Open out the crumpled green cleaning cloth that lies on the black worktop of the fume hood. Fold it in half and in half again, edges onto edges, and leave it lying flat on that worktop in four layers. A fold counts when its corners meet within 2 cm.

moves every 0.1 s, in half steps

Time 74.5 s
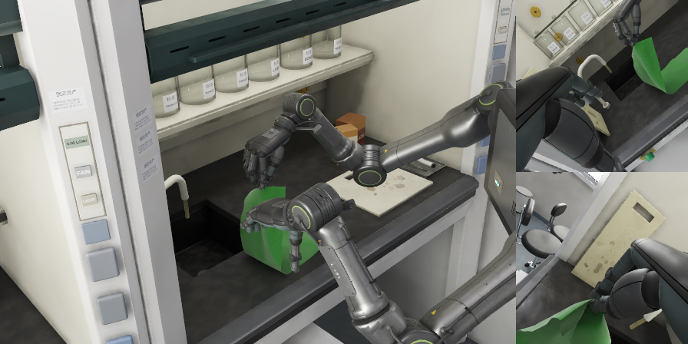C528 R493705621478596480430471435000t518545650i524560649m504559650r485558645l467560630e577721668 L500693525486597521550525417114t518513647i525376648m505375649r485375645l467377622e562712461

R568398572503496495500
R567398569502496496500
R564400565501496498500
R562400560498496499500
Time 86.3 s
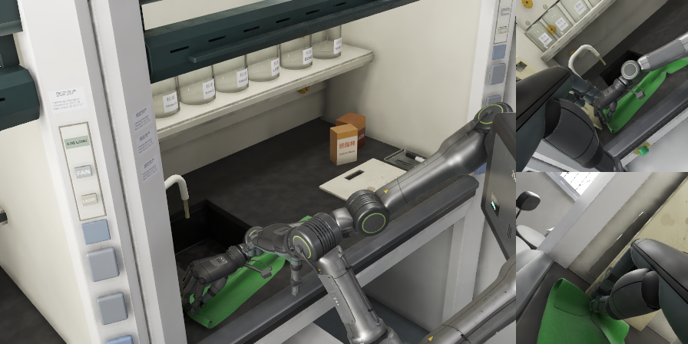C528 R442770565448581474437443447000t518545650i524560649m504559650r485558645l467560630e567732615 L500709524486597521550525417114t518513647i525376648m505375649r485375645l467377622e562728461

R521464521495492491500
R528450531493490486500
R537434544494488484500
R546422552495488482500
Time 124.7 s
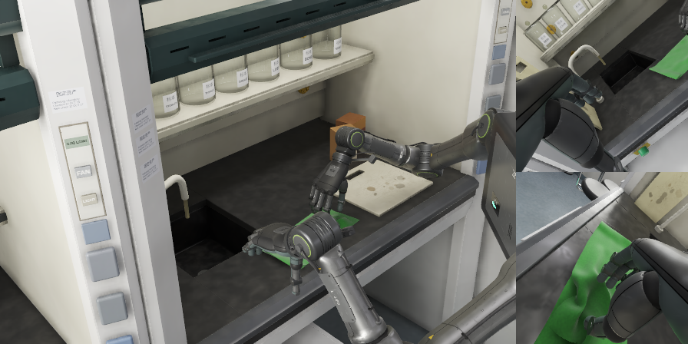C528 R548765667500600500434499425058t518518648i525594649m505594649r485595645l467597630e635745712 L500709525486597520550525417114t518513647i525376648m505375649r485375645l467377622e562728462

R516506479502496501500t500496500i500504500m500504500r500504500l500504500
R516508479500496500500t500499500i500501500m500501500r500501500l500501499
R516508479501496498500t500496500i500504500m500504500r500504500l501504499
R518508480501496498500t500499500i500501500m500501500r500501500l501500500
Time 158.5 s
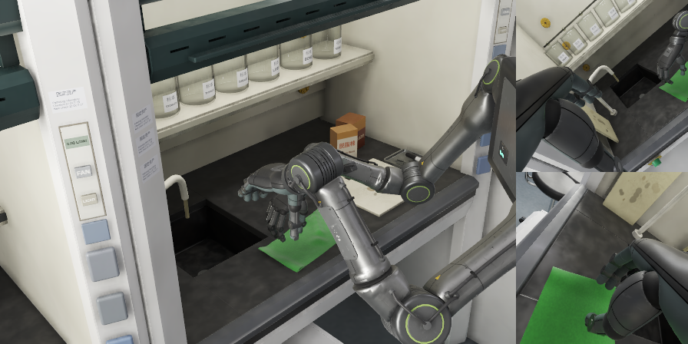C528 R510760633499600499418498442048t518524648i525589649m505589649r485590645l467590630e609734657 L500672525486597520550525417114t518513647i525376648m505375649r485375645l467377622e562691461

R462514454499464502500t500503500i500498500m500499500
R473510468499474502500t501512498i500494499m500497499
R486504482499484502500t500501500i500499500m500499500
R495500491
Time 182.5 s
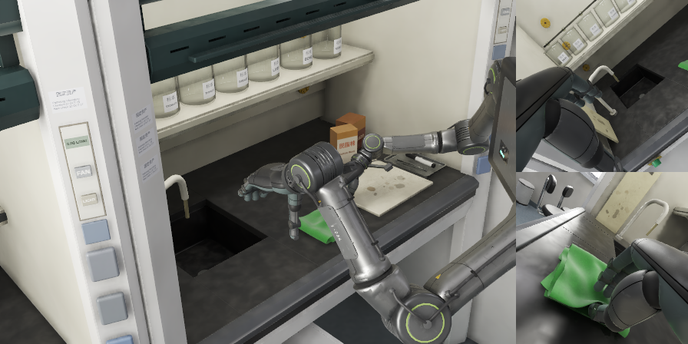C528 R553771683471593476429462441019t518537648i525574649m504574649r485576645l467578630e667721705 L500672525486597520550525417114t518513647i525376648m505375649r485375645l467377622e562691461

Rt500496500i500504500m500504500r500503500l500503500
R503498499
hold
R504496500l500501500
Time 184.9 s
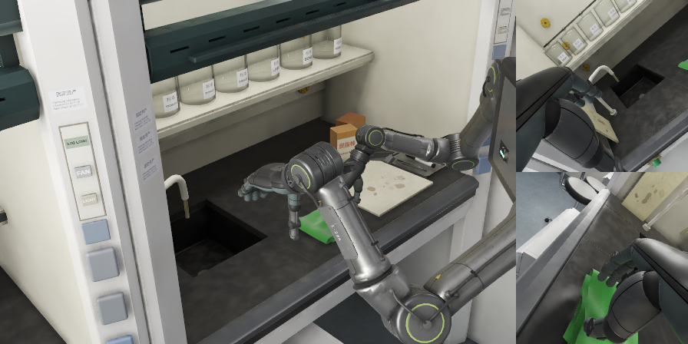C528 R557759660497600497423496436066t517514648i525598649m505598649r485598645l467601630e656729696 L500672525486597520550525417114t518513647i525376648m505375649r485375645l467377622e562691461

R500498471504498495500t501488500i500511500m500511500r500511500l501507499
Rt501490500i500509500m500509500r500509500l501506499
hold
R503498499t500497500l500503499
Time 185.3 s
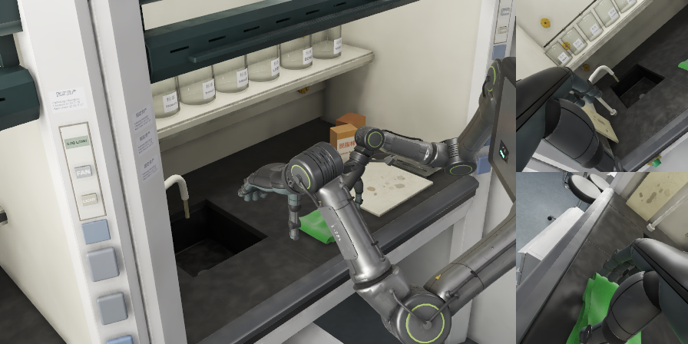C528 R557759658498600499424498436087t518503648i525608649m505608649r485609645l468609629e654732692 L500672525486597521550525417114t518513647i525376648m505375649r485375645l467377622e562691461

Rm500501500l499503499
hold
R503508499
R504524502499500502500
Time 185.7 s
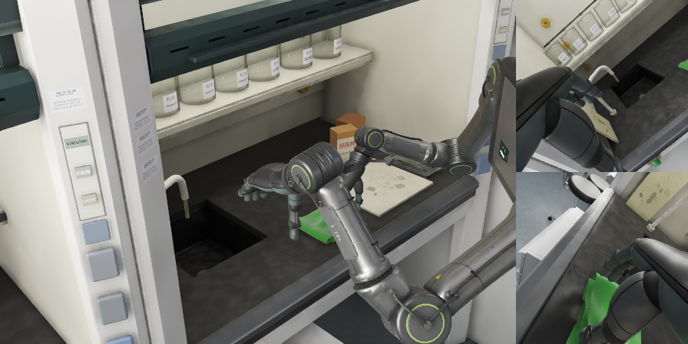C528 R557759658498600499424498435088t518502648i525608649m505608649r485609645l467611628e654732692 L500672525486597521550525417114t518513647i525376648m505375649r485375645l467377622e562691461

R505544503496500503500
R506560505496500505500
R505562504496498505500
R504556502
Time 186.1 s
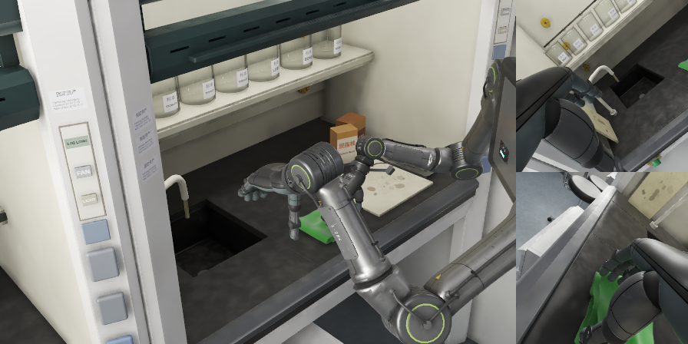C528 R557769658497600496424495435088t518502648i525608649m505608649r485609645l467611628e658734689 L500672525486597521550525417114t518513647i525376648m505375649r485375645l467377622e562691461

R504542502
R503530499
R503520499
hold
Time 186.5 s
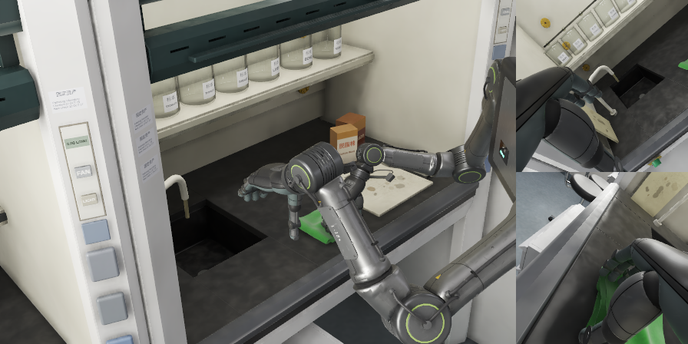C528 R557774658496600496424495435089t518502648i525608649m505608649r485609645l467611628e659736686 L500672525486597521550525417114t518513647i525376648m505375649r485375645l467377622e562691461

hold
R502504501
hold
Rt501501500
Rt500499500i500502500m500503500r500502500l500501499
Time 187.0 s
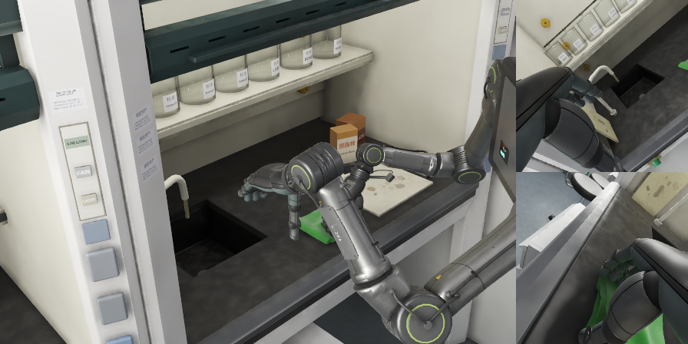C528 R557774658496600497424495435088t518502648i525608649m505608649r485609645l467611628e659736685 L500672525486597521550525417114t518513647i525376648m505375649r485375645l467377622e562691461

R504504502
R505504504499498502500t500499500m500503500r500502500
Rt500497500i500503500m500504500r500503500l500505498
R506504507499496502500i500502500r500502500l499505498
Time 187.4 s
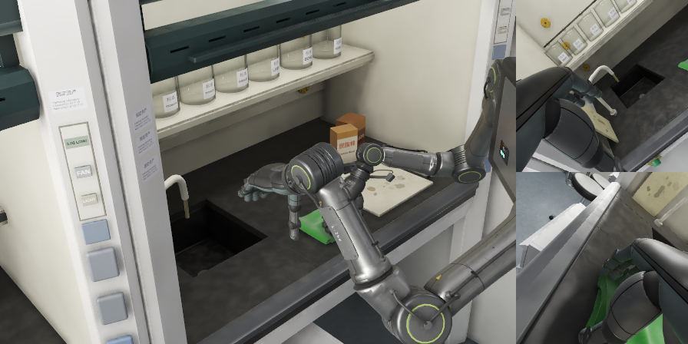C528 R557774659496600497425495434093t518501648i525611649m505612649r485612645l468610628e659736686 L500672525486597521550525417114t518513647i525376648m505375649r485375645l467377622e562691461

R506504507t500494500i500504500m500506500r500504500l499507497
R506504507497496501500i500501500m500503500r500501500l499504499
R506502507497496501500t500492500i500504500m500506500r500504500l500506497
R506502507
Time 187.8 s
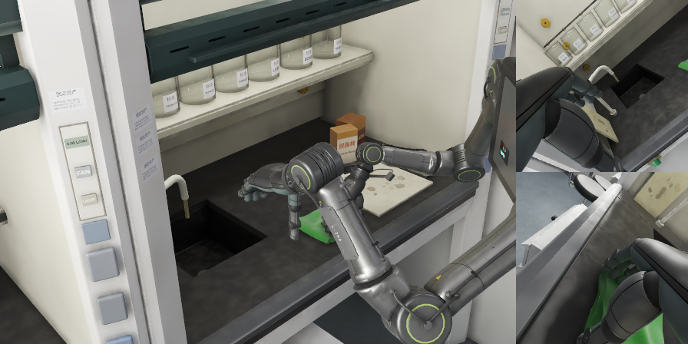C528 R558774660497600497426495433104t518494648i525615649m505617649r485615645l467615626e659735687 L500672525486597521550525417114t518513647i525376648m505375649r485375645l467377622e562691461

R506502505499496502500t501495499l500503499
Ri500499500r501500500l500500501
R504502502t500505501i500497501m500498500r501496500l500496502
Rt500510502i499495501m500496500r500495500l500495502
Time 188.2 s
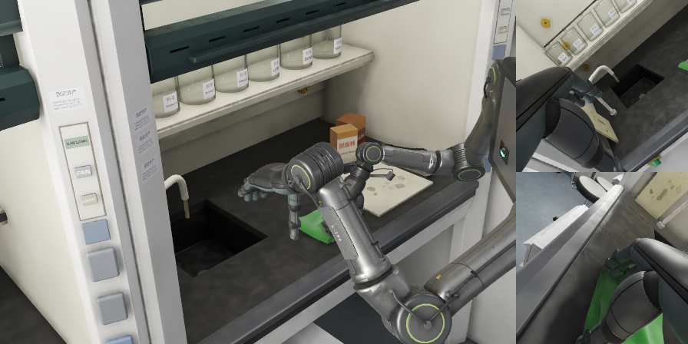C528 R558774660496600497427495432106t518493648i525615649m505619649r485616645l467616626e659735688 L500672525486597521550525417114t518513647i525376648m505375649r485375645l467377622e562691462

Rt500512502i499494501m500495500r500495500
hold
Rt500509501
Rt500506500r500499500l499503499
Rt500503500i500501499r500499500
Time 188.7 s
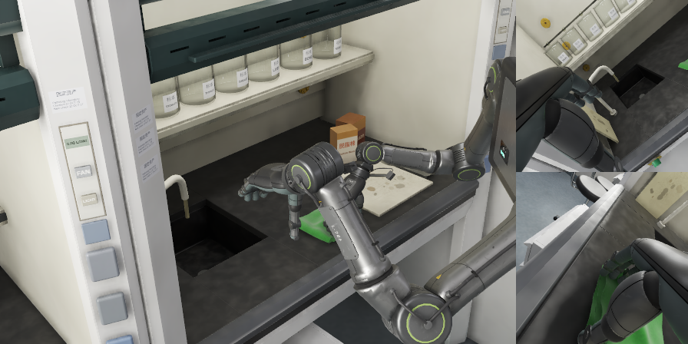C528 R558774660497600497427496432094t518500649i524609650m505614649r485611645l468609629e659734688 L500672525486597521550525417114t518513647i525376648m505375649r485375645l467377622e562691462

Rt500501500r500498500l499502499
Rt501500500r500498500
R503502499t500499500m500499500r500498500l500499500
R502498501
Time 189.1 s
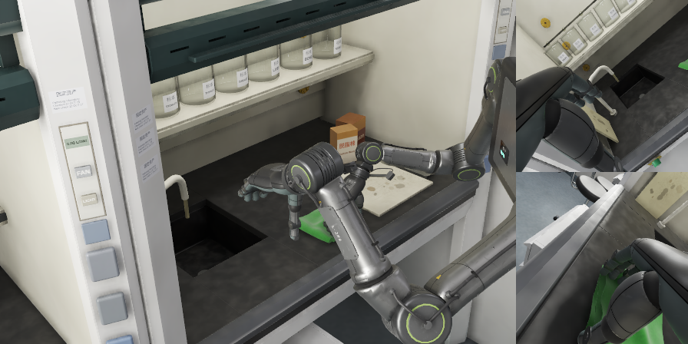C528 R558774660497600497427495432095t518499649i524610649m505614649r485609645l468607630e659735688 L500672525486597521550525417114t518513647i525376648m505375649r485375645l467377622e562691461

R502492501r500499500
R504480502t500499500i501501500
R504462500
R504440500
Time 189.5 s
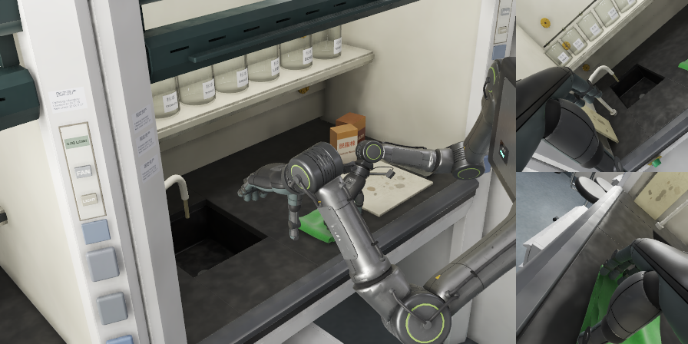C528 R558771660496600497427495432096t518498649i525611650m505613649r485608645l468605630e659734689 L500672525486597521550525417114t518513647i525376648m505375649r485375645l467377622e562691461

R511420505501500498500t500497500i500505500m500503500r500509500l500508497
R520406518505502494500
R538400533510504489500
R554400550514506484500l499507497
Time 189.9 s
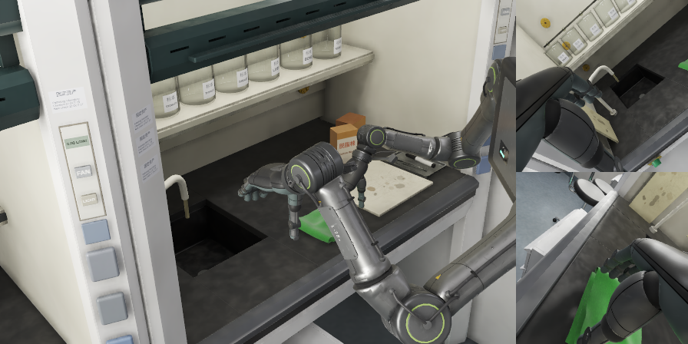C528 R561758663498600499426498432103t517495649i525616649m505616649r485616645l469610628e658727699 L500672525486597521550525417114t518513647i525376648m505375649r485375645l467377622e562691461

R561410553515504483500l498507497
R555428548512504484500
R540450532508502488500
R521472516
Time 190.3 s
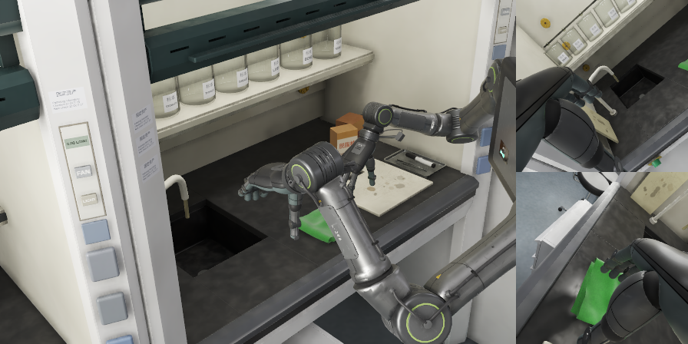C528 R570745671506600506425509434103t517495649i525616649m505616649r485617645l467614627e660712713 L501672525486597521550525417114t518513647i525376648m505375649r485375645l467377622e562691461

hold
hold
hold
hold
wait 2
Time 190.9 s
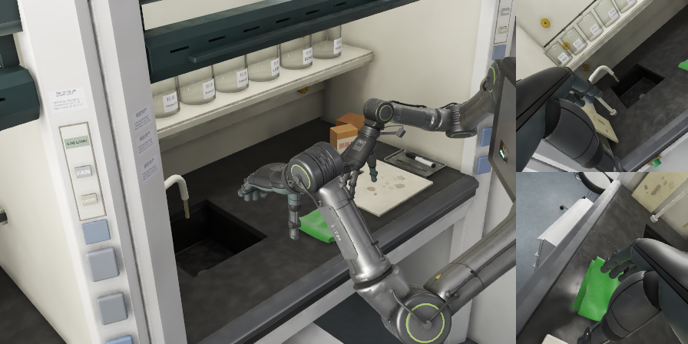C528 R571744672508599506425510434103t517495649i525616649m505616649r485617645l467615627e660710715 L500672525486597521550525417114t518513647i525376648m505375649r485375645l467377622e562691461

R501502503502508501500t500501500m500499500r500499500l500502499
R498506504501516503500t500502500i500499500
R494514508500528504500t500499500
R490518511500538504500t500501499i500498500m500499500r500499500l499501500
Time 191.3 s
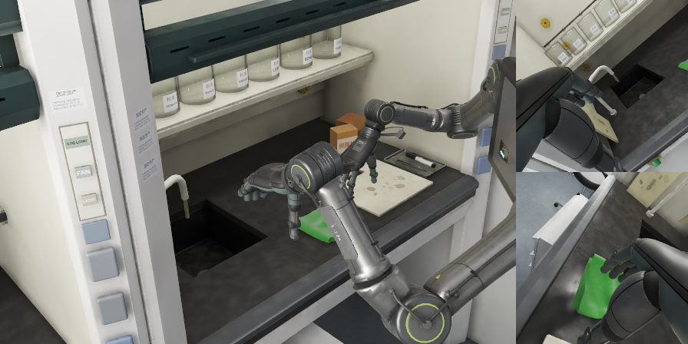C528 R570745673507600506421510440101t518496649i525615650m505615649r485616645l468614627e661711714 L500672525486597520550525417114t518513647i525376648m505375649r485375645l467377622e562691461

R490522513499544506500t500502500i500499500m500499500r500499500
R490524513499548506500t500499500
R487526514501550507500t500501500i500499500m500499500r500499500
R487526514501550507500t500503500r500498500l500499500
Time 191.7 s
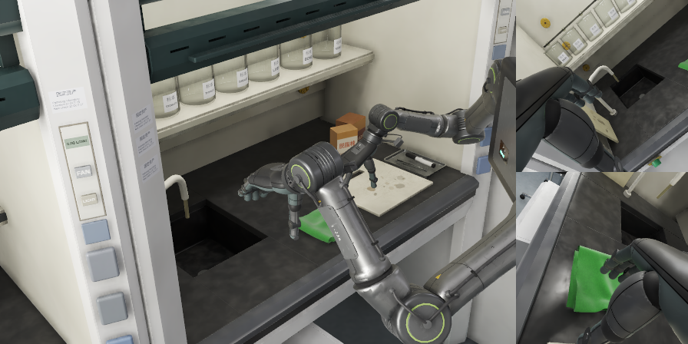C528 R568749675506600504408507462101t517496649i525614650m505615649r485615645l467615626e665715711 L500672525486597521550525417114t518513647i525376648m505375649r485375645l467377622e562691461

R487526514501550507500t501508500i500497500m500498500
R489526515501550507500t500499500i500499500m500498500r500498500
R489526515501550507500t500498500i500501500m500499500
R489526515501552507500t500502500i500499500m500498500r500499500l500499501
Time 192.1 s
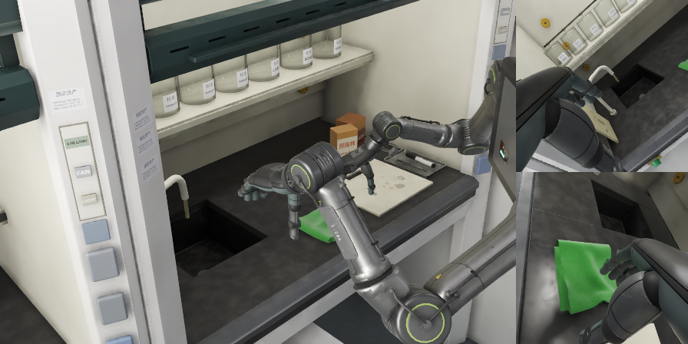C528 R565754678503600502401503490096t518498649i525612650m505613649r485613645l467614626e668722704 L500672525486597520550525417114t518513647i525376648m505375649r485375645l467377622e562691461

R489526515501552507500t500499500i500500499r500499500
R486526516502552505500t500502500i500498500m500498500r500498500
R487526514502550505500t500501500m500498500
R487526514502550505500t500499499i500498500
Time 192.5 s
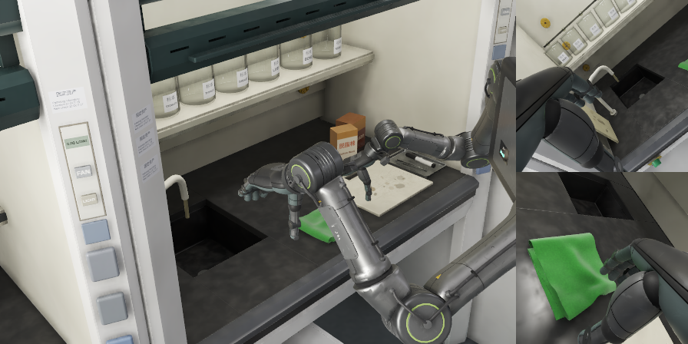C528 R563758680501600501402500519093t518500649i525611649m505611649r485611645l467613627e668729695 L500672525486597520550525417114t518513647i525376648m505375649r485375645l467377622e562691461

R489528515501550507500t500501499l500499500
R489528515501550507500t500501500m500499500
R489530515502548505500t500501500m500500501
R488532512500544504500t500501500m500501500
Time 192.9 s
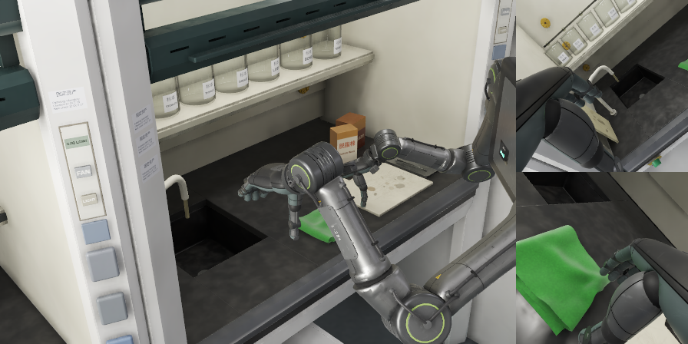C528 R560763683497600501411497545090t518501648i525609649m505610649r485611645l467612627e666736685 L500672525486597521550525417114t518513647i525376648m505375649r485375645l467377622e562691461

R489538510501532503500m500501500
R492542507501522503500m500500499
R496542505
R499538502
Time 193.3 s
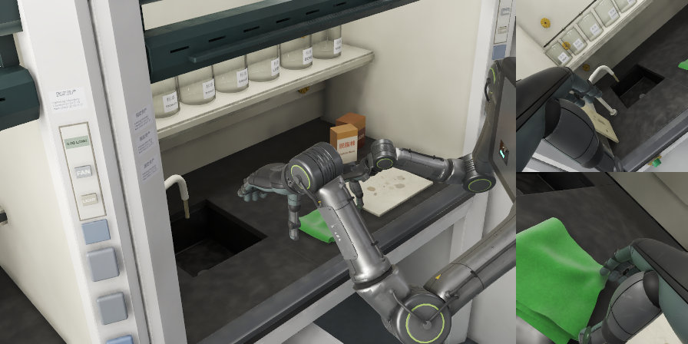C528 R559770684496600502419496558090t518502648i525609649m505610649r485611645l467612627e665740677 L500672525486597521550525417114t518513647i525376648m505375649r485375645l467377622e562691461

R502530501
R502522501
hold
hold
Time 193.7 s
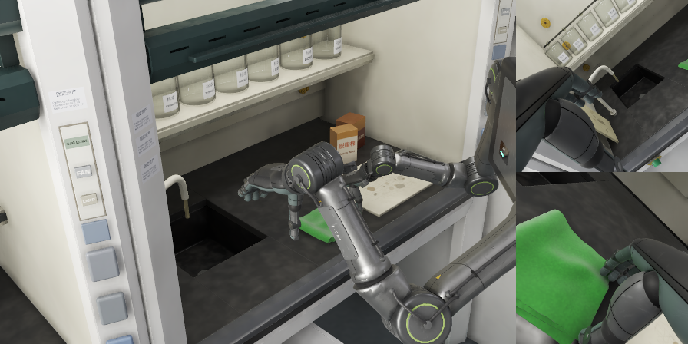C528 R558774685496600502419496559090t518502648i525609649m505610649r485611645l467612627e666741675 L500672525486597521550525417114t518513647i525376648m505375649r485375645l467377622e562691461

hold
hold
R503502499t500498500i500502500m500501500r500501500l500501500
R504502497502502501500i500501500
R506502496t500496500i500503500m500503500r500503500l500502499
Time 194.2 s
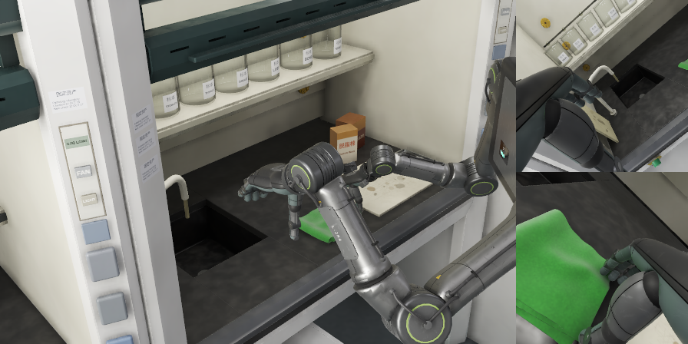C528 R558774684497600502419496559092t518501648i525611649m505611649r485612645l466613627e666741675 L500672525486597521550525417114t518513647i525376648m505375649r485375645l467377622e562691461

R507502494501504503500t500498500i500501500m500501500r500501500l501500500
R507502494t501495500i500504500m500504500r500503500l500503499
R507504494502504501500t501495500l500502499
hold
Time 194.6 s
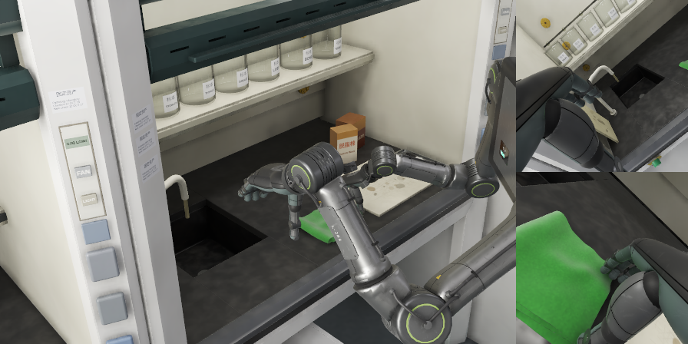C528 R559774684496600502421496561101t518496648i525614649m505614649r485615645l467614627e666742674 L500672525486597521550525417114t518513647i525376648m505375649r485375645l467377622e562691462

hold
hold
hold
R502504501498500499500t501500500
R502504501496500498500
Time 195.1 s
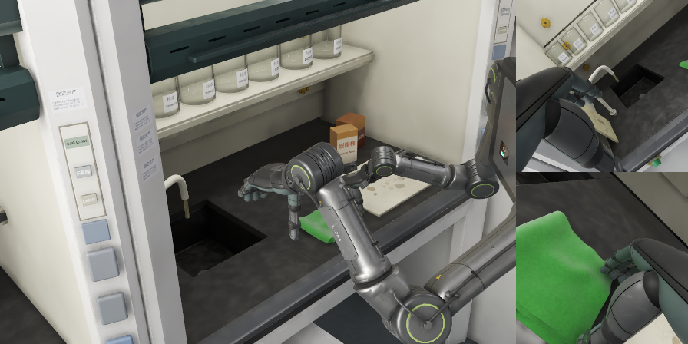C528 R559774684497600503421496561102t518495648i525615649m505615649r485615645l467612628e666742673 L500672525486597521550525417114t518513647i525376648m505375649r485375645l467377622e562691462

R502504501497500496500
Rt501499500i500502500m500502500r500502500l499505498
R504504497
Rt501499501i500502500m500502501
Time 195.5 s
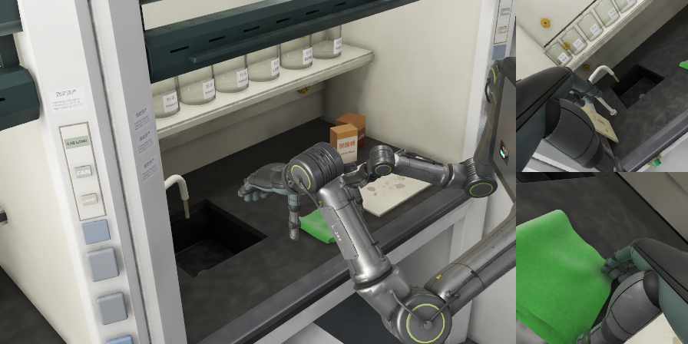C528 R559774684499600501421498561103t518495648i525616649m505616649r485616645l467616626e665742674 L500672525486597521550525417114t518513647i525376648m505375649r485375645l467377622e562691462

R506504496t501498501i500504500m500503501r500502500l500503499
R506504496500502500500i500503500
R506504496t501496499i500505500m500505500r500503500l500503499
R506504496t501496499m500505500
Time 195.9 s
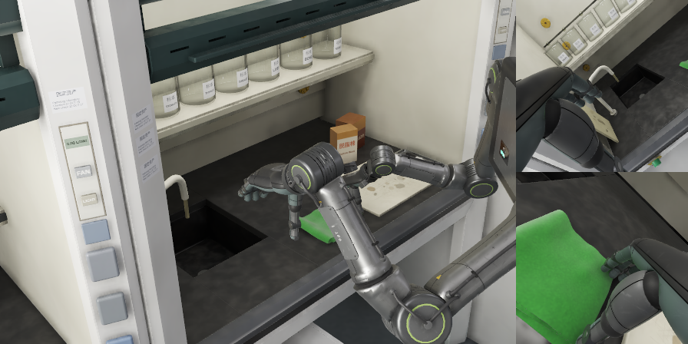C528 R559774683499600501421498561106t518494649i525619649m505618650r485618645l467617626e665742673 L500672525486597521550525417114t518513647i525376648m505375649r485375645l467377622e562691462

Rt501495499r500502500
R505504498
Rt500502501m500501500r500498500
Rt500508502i500497501m500498500r500496500l501497501
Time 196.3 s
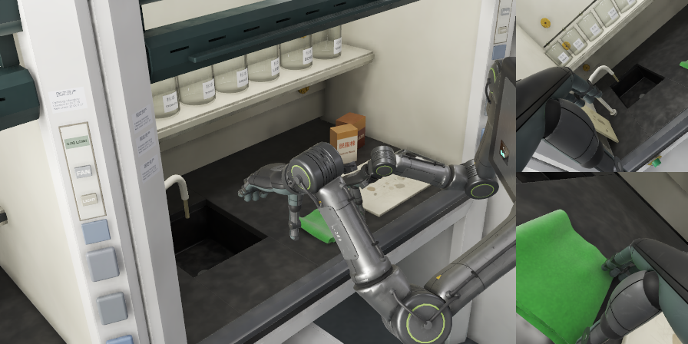C528 R560774683498600502421498562112t518491648i525622649m505621650r485620645l466620624e665742673 L500672525486597521550525417114t518513647i525376648m505375649r485375645l467377622e562691462

Rt500512503i500494502m500497500l501497502
hold
hold
hold
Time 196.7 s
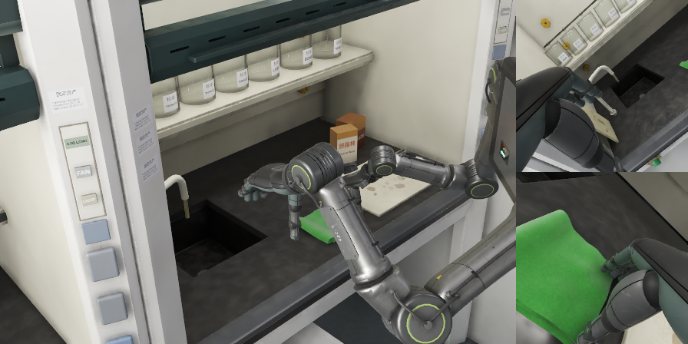C528 R560774683499600501421498562102t518499650i525618650m505618649r485616645l467617626e665742673 L501672524486597521550525417114t518513647i525376648m505375649r485375645l467377622e562691462

hold
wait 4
R502504501
R502500501
R502496501
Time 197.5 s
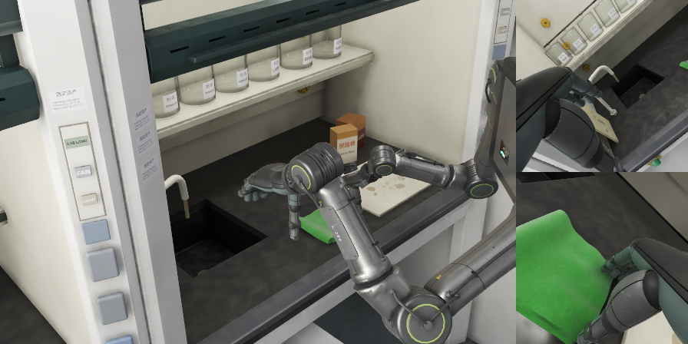C528 R560773683499600501421499562100t518500650i525618650m505618649r485616645l467617626e665742673 L500672525486597521550525417114t518513647i525376648m505375649r485375645l467377622e562691462

R504488502
R504474502
R504458500t500502500
R506438496
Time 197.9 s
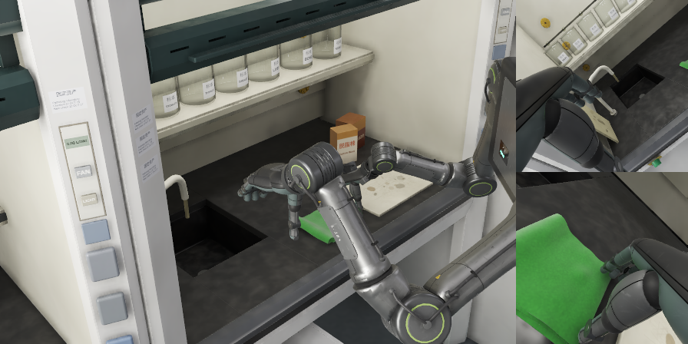C528 R560769683499600501421498562095t518504651i525616651m505618649r485616645l467617626e665741675 L500672525486597521550525417114t518513647i525376648m505375649r485375645l467377622e562691461

R512420493498496499500
R528406487497492496500t500489497i500505498r500502500l500502499
R546396482494486493500t500490497i500502498
R563394474493482490500t500494499i500504499
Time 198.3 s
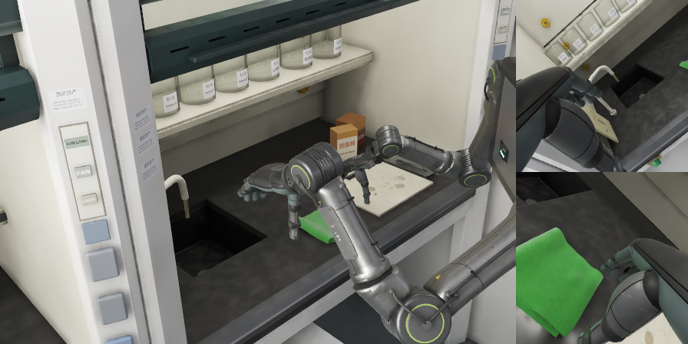C528 R565755681500600500419500558105t518495648i525618649m505618649r485618645l467618625e663737683 L500672525486597521550525417114t518513647i525376648m505375649r485375645l467377622e562691461

R571396471493478488500t500497499i500501499l500501499
R566414473493480490500i500499500l499500500
R547438480495486491500i500499500
R527468489496492494500i500499500l500500501
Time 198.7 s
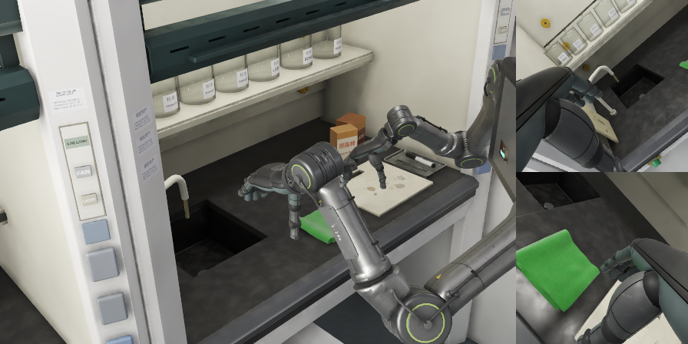C528 R574742677504600497414505550106t518494648i525619649m505618649r485618645l466619625e663728697 L501672525486597521550525417114t518513647i525376648m505375649r485375645l467377622e562691461

Rl501499501
Rl501499500
hold
R503498499500500500500
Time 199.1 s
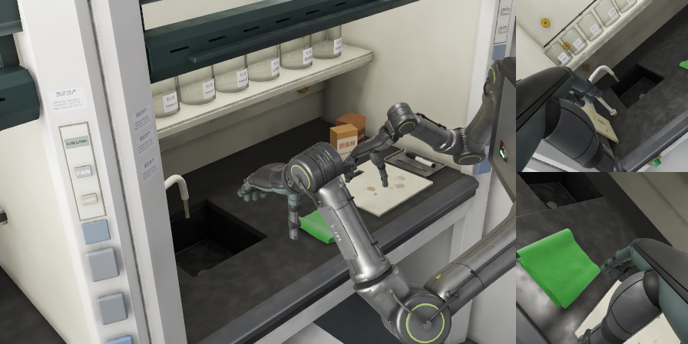C528 R575741676506600496413507549106t518494648i525618649m505618649r485618645l467617625e663726699 L500672525486597521550525417114t518513647i525376648m505375649r485375645l467377622e562691461

Rl500499501
Rl500498501
Rl500499501
Rl500501499
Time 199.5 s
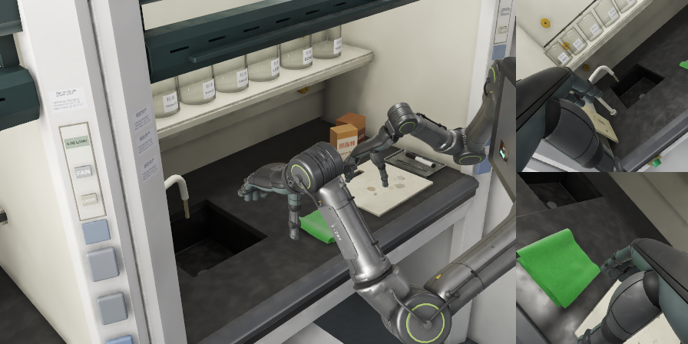C528 R575741676506600497413507549106t518494648i525618649m505618649r485618645l467617626e663726699 L500672525486597521550525417114t518513647i525376648m505375649r485375645l467377622e562691461

hold
hold
hold
hold
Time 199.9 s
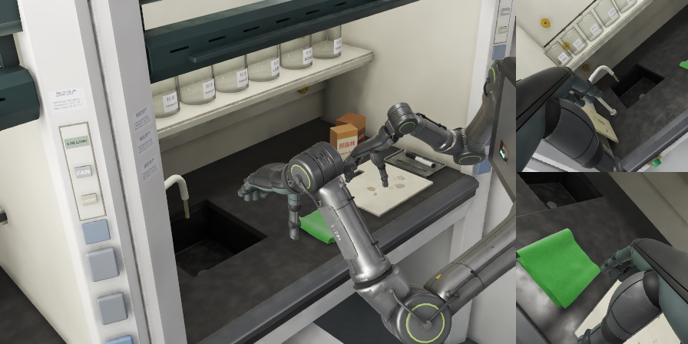C528 R575741676506600497413507549106t518494648i525618649m505618649r485618645l468614627e663726699 L500672525486597521550525417114t518513647i525376648m505375649r485375645l467377622e562691461

hold
hold
hold
hold
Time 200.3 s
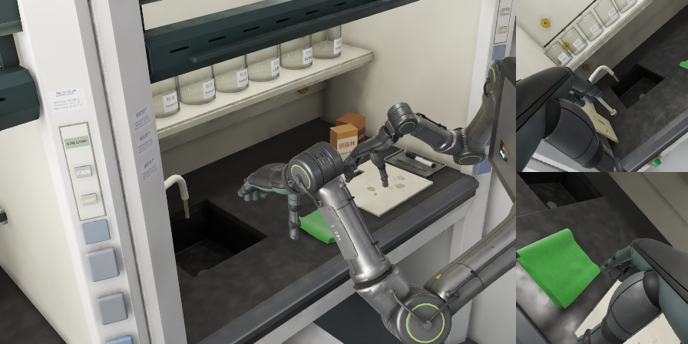C528 R575741676506600497413507549106t518494648i525618649m505618649r485618645l468614627e663726699 L500672525486597521550525417114t518513647i525376648m505375649r485375645l467377622e562691462

done
